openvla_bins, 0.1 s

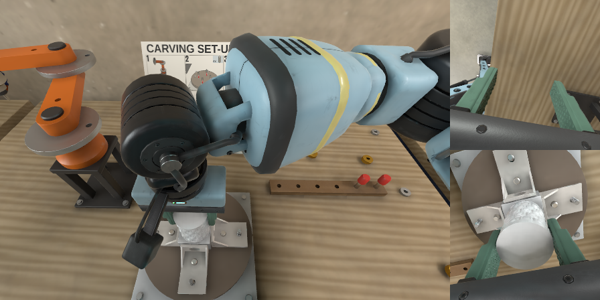R -56 114 335, -1 65 76, -100 -2 1, 56. L -480 129 235, -1 64 77, 2 -77 64, 68. Base. Head 0 50. Camera 470, 0 -64 -77

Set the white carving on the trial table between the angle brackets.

128 128 128 128 128 128 189 128 128 128 128 128 128 157 128 128 128 128 128
